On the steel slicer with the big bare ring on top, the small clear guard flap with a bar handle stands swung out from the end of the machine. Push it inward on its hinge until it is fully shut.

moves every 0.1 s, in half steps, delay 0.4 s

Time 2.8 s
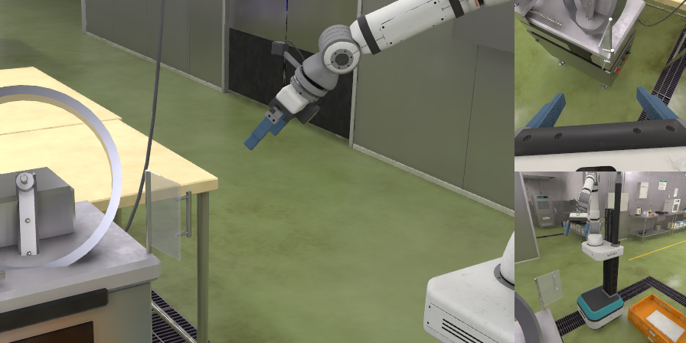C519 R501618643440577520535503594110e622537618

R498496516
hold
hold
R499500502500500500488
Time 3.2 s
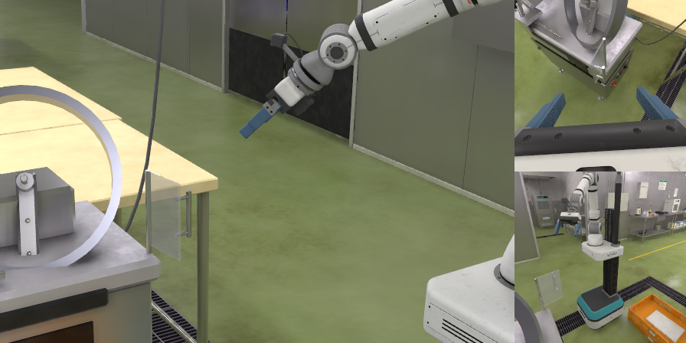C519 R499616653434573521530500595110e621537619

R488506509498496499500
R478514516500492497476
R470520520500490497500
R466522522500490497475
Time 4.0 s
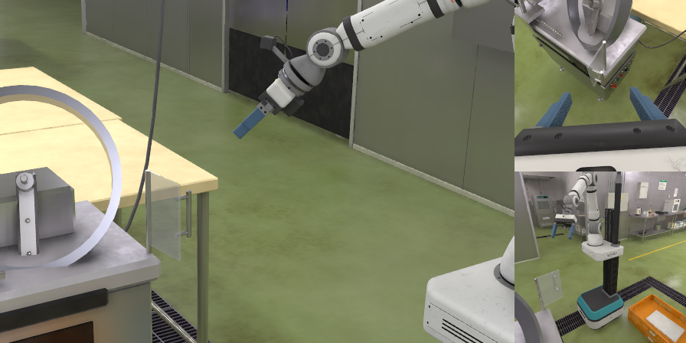C519 R492620658434574516523499597081e612539623

R461532521501484496500
R463534519501484496484
R464536518499484494500
R463536515500484493484
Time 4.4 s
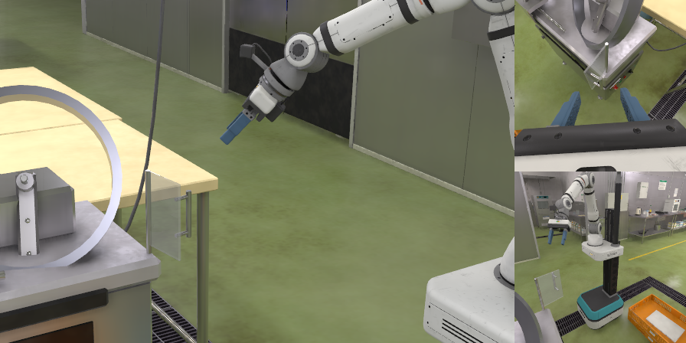C519 R485625663436576510513499599057e604542627

R463536512500484493500
R466536512499484494485
R470536510499484494500
R471534508501484496484
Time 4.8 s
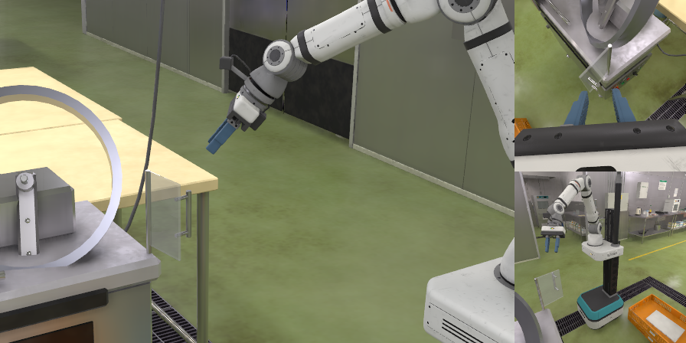C519 R476634667440580501499498600028e590549634

R472532504501486496500
R476530502499488494500
R479530501498488496500
R480528500500488497500
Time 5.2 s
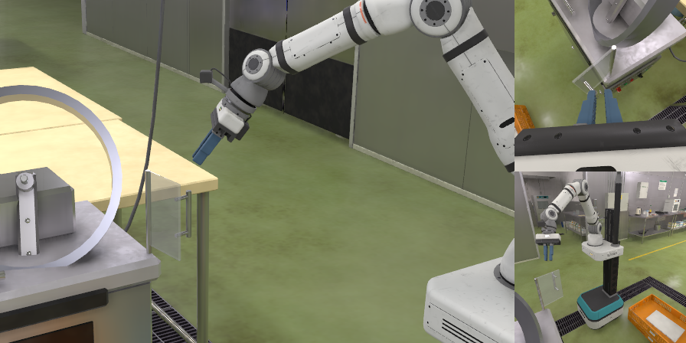C519 R469641669443582495488499599008e582554638

R483524499502490497500
R487518497500492497500
R494510498
R500504500500498500500
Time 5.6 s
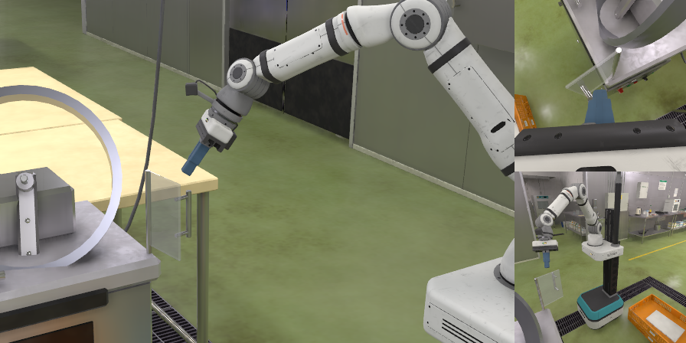C519 R464648670447584489479500598000e575561642

hold
R500498500
R498500499
R498506493
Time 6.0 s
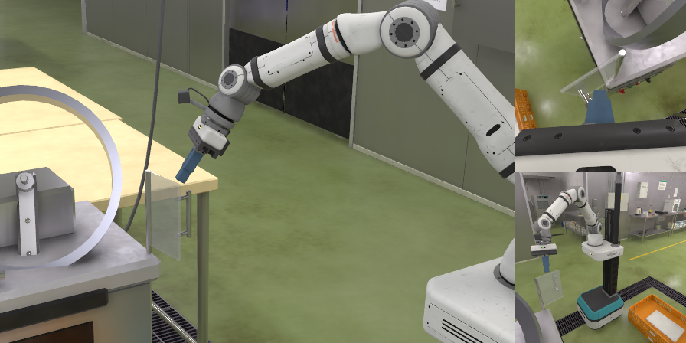C519 R462651670449585486474500597000e571565644

R496512489
R491512488
R488510489
R488508489
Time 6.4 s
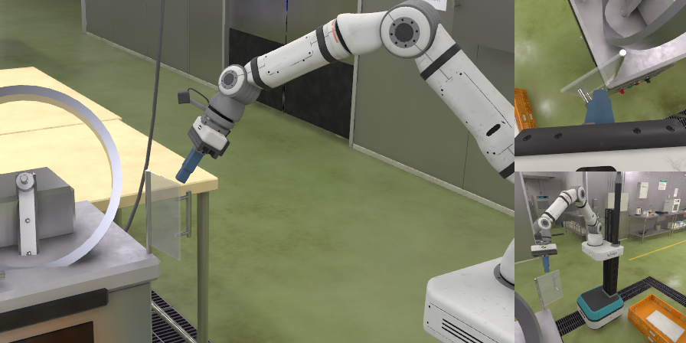C519 R462652669449585486474500596000e571565644

R491504488500502500500
R490500487500510500500
R488498486500516500500
R488498486500520500500
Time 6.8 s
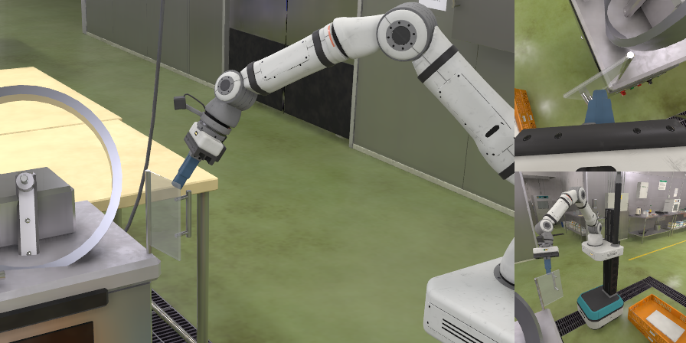C519 R459654666449585486474500596000e569567643

R487500487500520500500
R486502489500520500500
R486502489500520500500
R486502492500520500500
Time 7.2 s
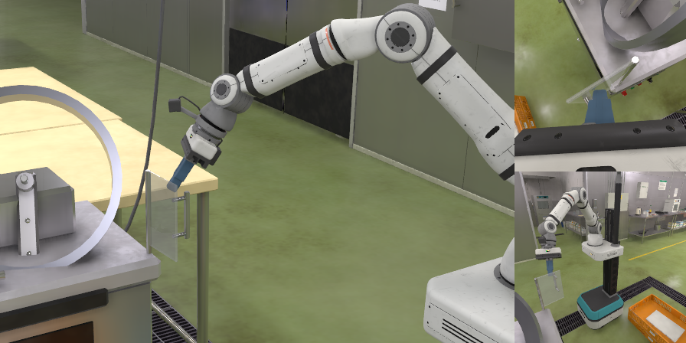C519 R457654664448585491482500598000e568567641

R484500491500520500500
R483498492500520500500
R485498493500520500500
R484498495500522500500
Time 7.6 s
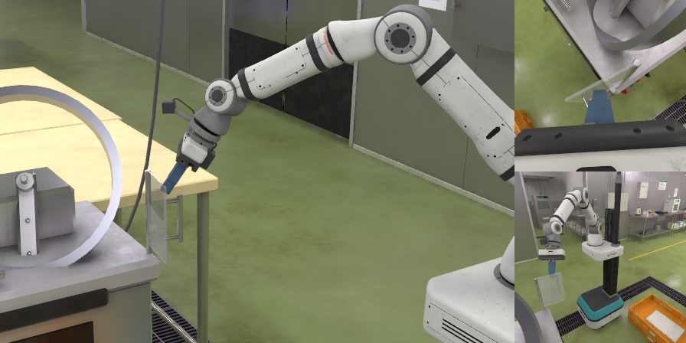C519 R454655662447585499497500600000e567567638

R484498495500522500500
R482500497500520500500
R483500499500520500500
R482500501500520500500
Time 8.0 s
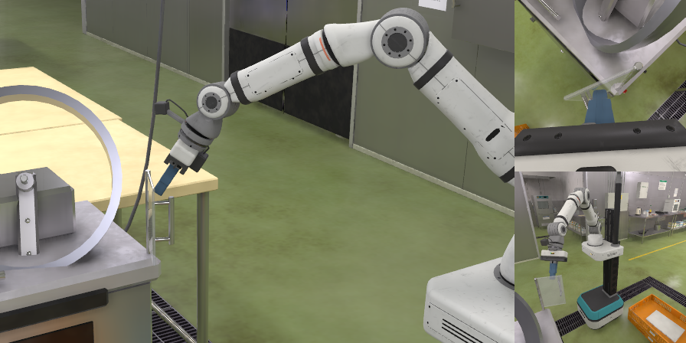C519 R450655660448585508515500599000e564568634

R482500501502520501500
R482500501502520501500
R483498502499520502500
R485500503499520502500
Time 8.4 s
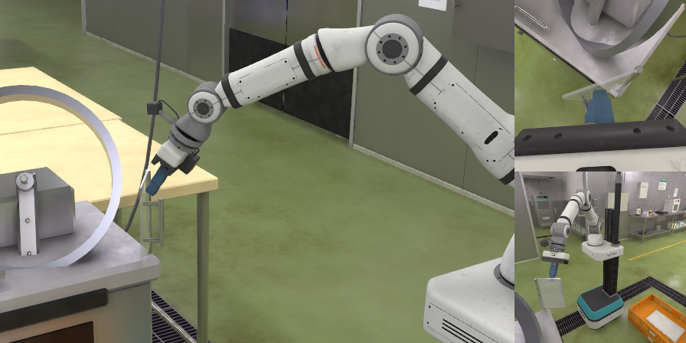C519 R447655660450585515529500596000e562571633

R485502503500520500500
R484500505500520500500
R482500507500520500500
R486500509500520500500
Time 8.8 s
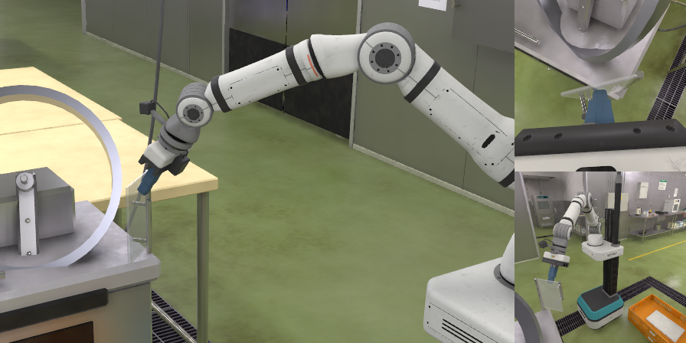C519 R442655661453585524545500589000e557575630

R487500507500520500500
R490500507500518500500
R491500506500516500500
R491498506502512501500
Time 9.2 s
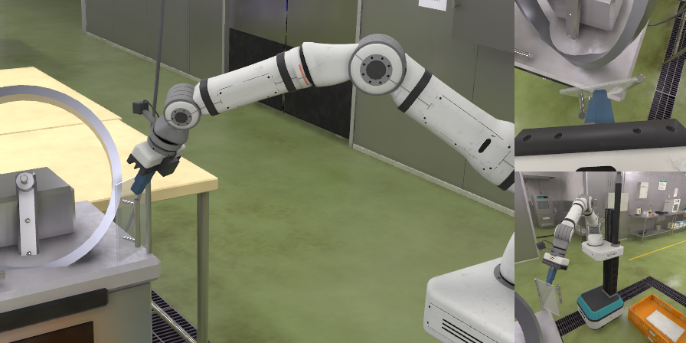C519 R439655662457585531558500581000e553581629

R492498504502510501500
R495498504500508500500
R495498504500508500500
R498500503
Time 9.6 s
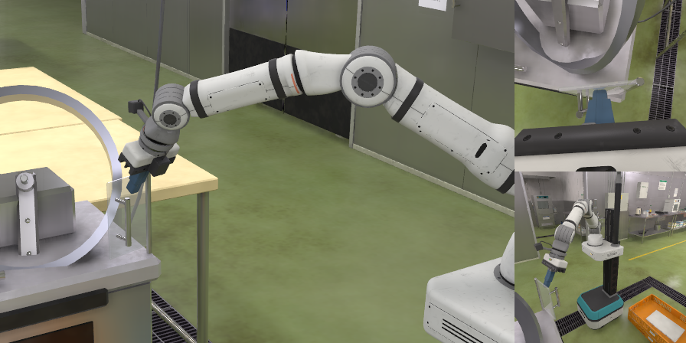C519 R437655664461585536568500574000e550586629

hold
hold
hold
R499500502
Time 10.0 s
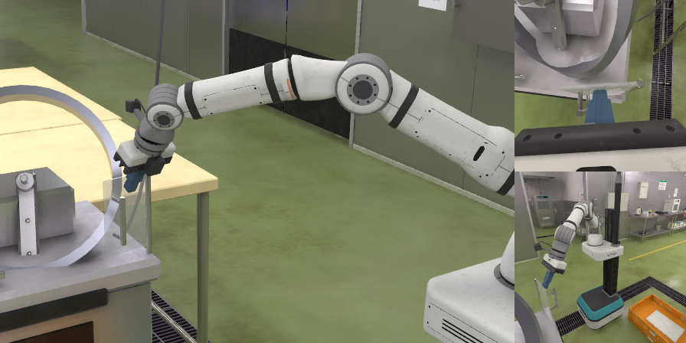C519 R436655664463585538572500570000e548588628

R498500503500502500500
R499500504500504500500
R496500505500504500500
R496500505
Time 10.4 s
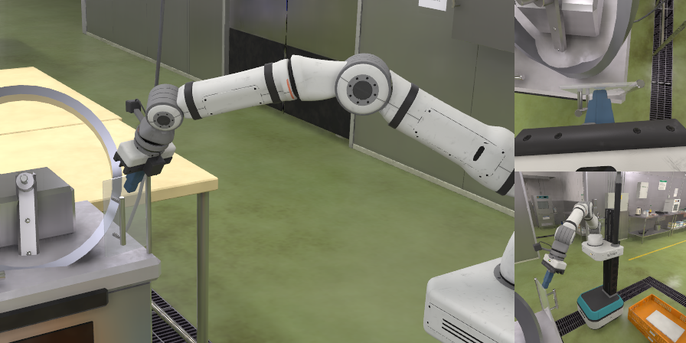C519 R436655664463585538571500570000e548588629

R496500505500504500500
R496498505
R498498503500502500500
R498500503500502500500
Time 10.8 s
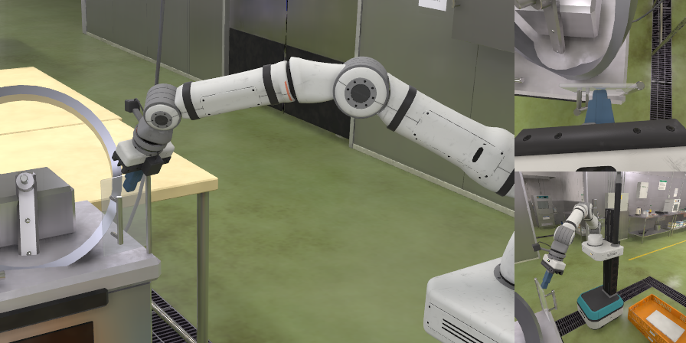C519 R435655666464585539573500568000e547590629

R498500503500504500500
hold
hold
R503492500
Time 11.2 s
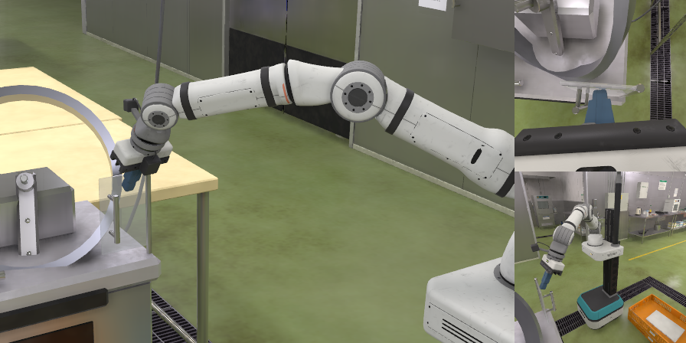C519 R434655666465585539575500567000e547592629

R509486492502498501500
R515480484
R517476481500498500514
R517472481500498500508
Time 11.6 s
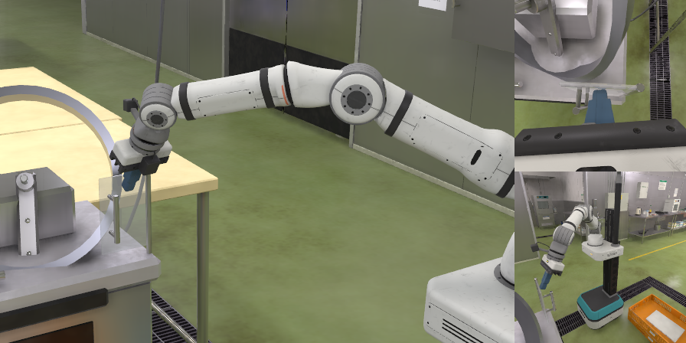C519 R435654666466585540576500565000e546592629

R517470481502498501520
R521468479
R524468478500498500529
R527466478500498500500
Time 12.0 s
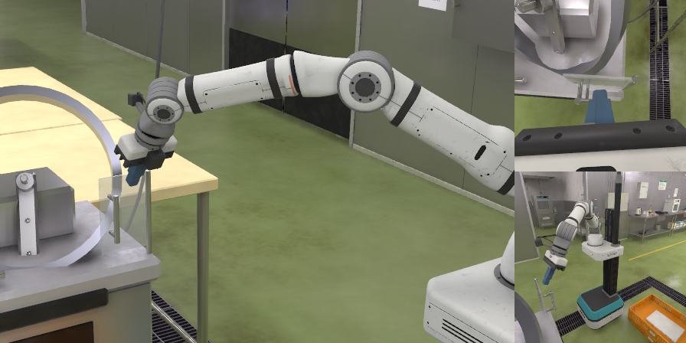C519 R438649663465585540575500567000e550585627

R527466478500498500536
R528466476500498500500
R527466475502498501533
R525464477502498501500
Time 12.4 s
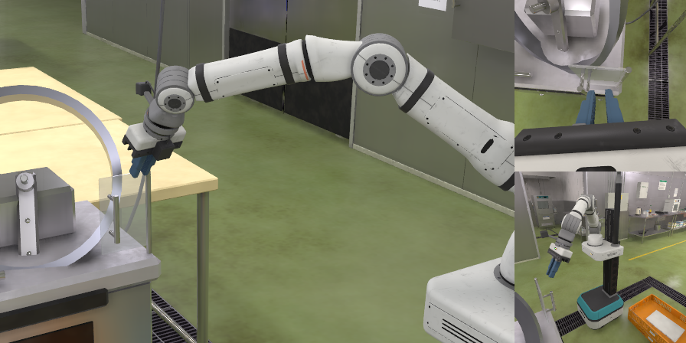C519 R443642658464584540574500568024e556576624

R527466478500498500531
R527468481500498500500
R525470481500498500528
R523470483500498500500
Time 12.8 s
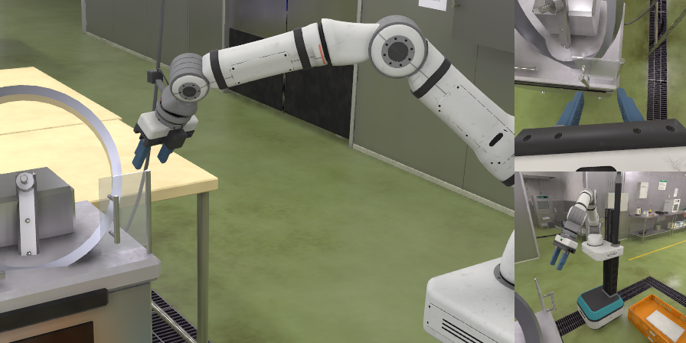C519 R449634652462583540572500569060e563568622

R522474484500498500523
R520478487
R514482491
R508490496
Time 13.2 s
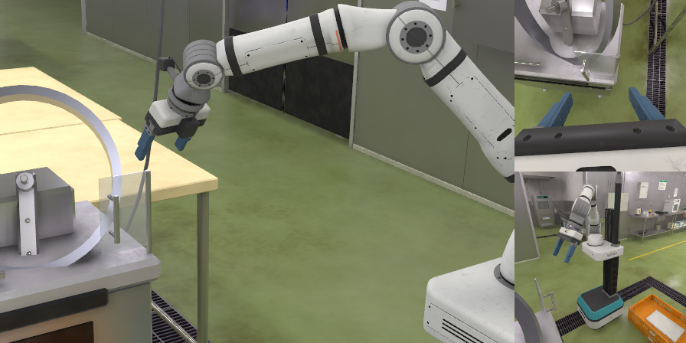C519 R454629649461583539571500570091e567563620

hold
hold
hold
hold
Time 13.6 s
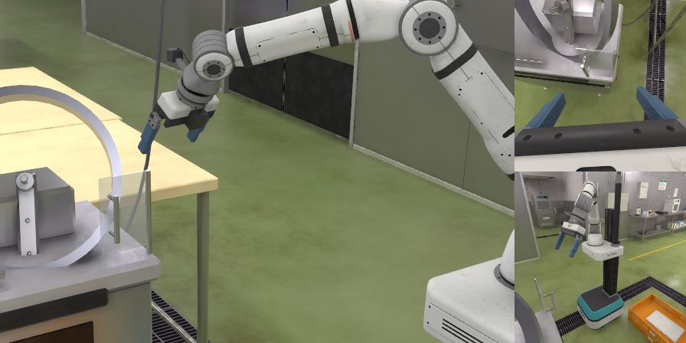C519 R457624646461583539571500571110e572559619

hold
hold
hold
hold
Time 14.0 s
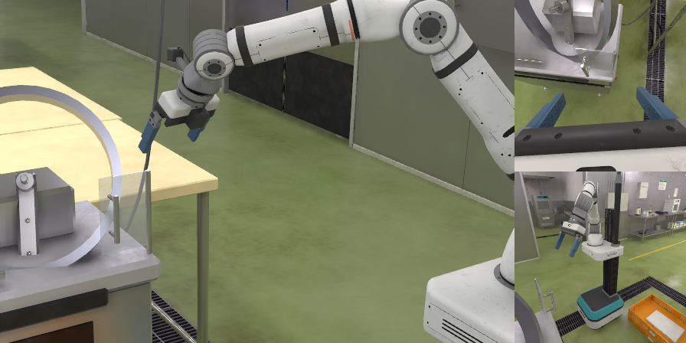C519 R457624646461583539571500571110e572558619

hold
hold
hold
hold
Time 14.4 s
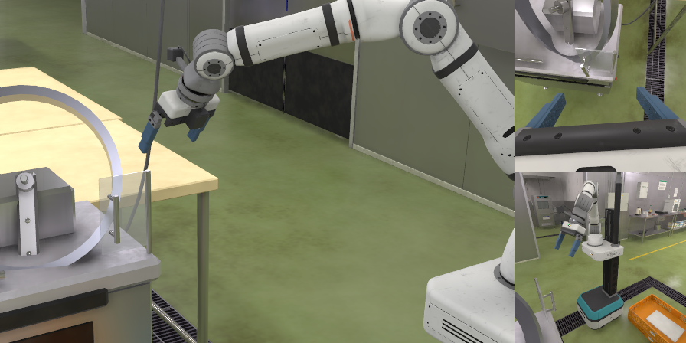C519 R457624646461583539571500571110e572558619

hold
hold
hold
hold
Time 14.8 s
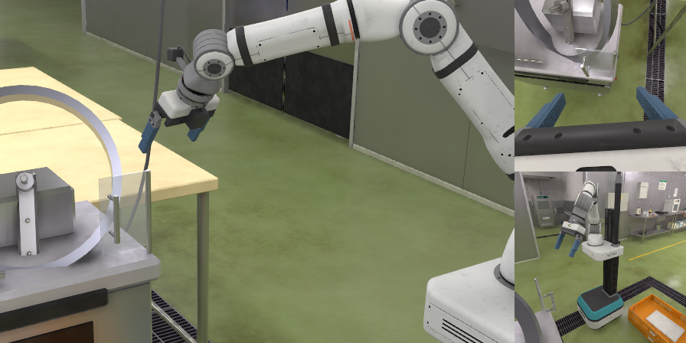C519 R457624646461583539571500571110e572558619

hold
hold
hold
hold
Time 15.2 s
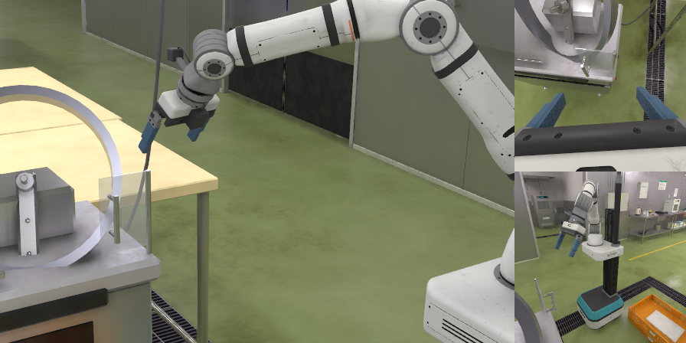C519 R457624646461583539571500571110e572558619

done
